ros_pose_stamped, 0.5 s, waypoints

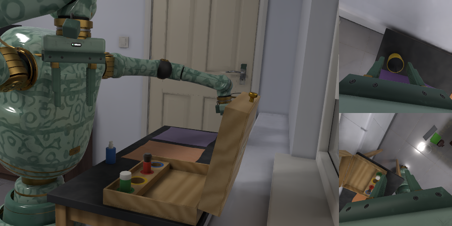R 448 -383 288, -1 0 -100, -67 -74 1, 50. L 591 583 43, 18 3 -98, 17 -99 0, 60. Base. Camera 839 -900 394, -34 92 -19, 93 35 5
right_pose: {position: {x: 0.4478, y: -0.3833, z: 0.2876}, orientation: {x: 0.933, y: -0.361, z: -0.004, w: 0.002}}
right_gripper: {position: 0.0503}
left_pose: {position: {x: 0.5909, y: 0.5831, z: 0.0427}, orientation: {x: -0.992, y: -0.083, z: -0.090, w: 0.010}}
left_gripper: {position: 0.0602}
base: {forward: 0.0000, left: 0.0000, turn_left: 0.000}

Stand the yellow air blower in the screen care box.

right_pose: {position: {x: 0.4479, y: -0.3835, z: 0.2874}, orientation: {x: 0.933, y: -0.361, z: -0.005, w: 0.001}}
left_pose: {position: {x: 0.5919, y: 0.5835, z: 0.0460}, orientation: {x: -0.992, y: -0.083, z: -0.090, w: 0.010}}
left_gripper: {position: 0.0305}
base: {forward: 0.0000, left: -0.0001, turn_left: 0.000}
